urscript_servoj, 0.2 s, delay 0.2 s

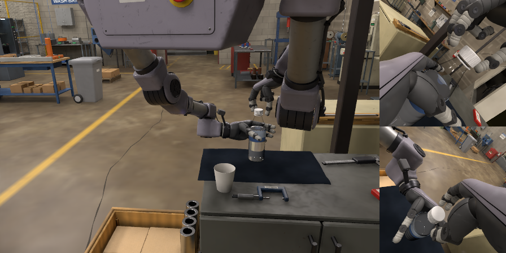R joints 22 -2 83 -152 84 129, 538 -56 200, -3 1 -100, 59 81 -1, 51, tips 15 14 124, 23 80 125, 5 79 125, -11 40 66, -27 38 59. L joints 27 -8 40 88 -59 -27, 526 -82 114, -22 -96 -14, -97 23 0, 96, tips 15 12 123, 26 -104 125, 5 -106 125, -16 -107 122, -39 -99 105. Torso joints 798. Base. Camera -510 -259 515, 85 40 -34, 42 -91 -3
servoj([0.3867, -0.0392, 1.4495, -2.6548, 1.4645, 2.2570]) # right
rq_move(120) # right
set_thumb([0.015, 0.014, 0.124]) # right
set_index([0.023, 0.080, 0.125]) # right
set_middle([0.005, 0.079, 0.125]) # right
set_ring([-0.011, 0.040, 0.066]) # right
set_little([-0.027, 0.038, 0.059]) # right
servoj([0.4717, -0.1471, 0.6973, 1.5390, -1.0264, -0.4797]) # left
rq_move(0) # left
set_thumb([0.015, 0.012, 0.123]) # left
set_index([0.026, -0.104, 0.125]) # left
set_middle([0.005, -0.106, 0.125]) # left
set_ring([-0.016, -0.107, 0.122]) # left
set_little([-0.039, -0.099, 0.105]) # left
set_torso([0.798])
set_base([0.000, 0.000, 0.0000])

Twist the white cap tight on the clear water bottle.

servoj([0.4417, -0.0150, 1.4364, -2.5615, 1.5753, 2.1176]) # right
rq_move(105) # right
set_thumb([0.015, 0.010, 0.124]) # right
set_index([0.023, 0.084, 0.125]) # right
set_middle([0.005, 0.083, 0.125]) # right
set_ring([-0.012, 0.041, 0.066]) # right
set_little([-0.027, 0.037, 0.059]) # right
servoj([0.4695, -0.1474, 0.7002, 1.5380, -1.0264, -0.4783]) # left
set_index([0.026, -0.106, 0.125]) # left
set_middle([0.005, -0.107, 0.125]) # left
set_ring([-0.016, -0.106, 0.121]) # left
set_little([-0.040, -0.102, 0.103]) # left
set_base([0.000, 0.000, 0.0003])
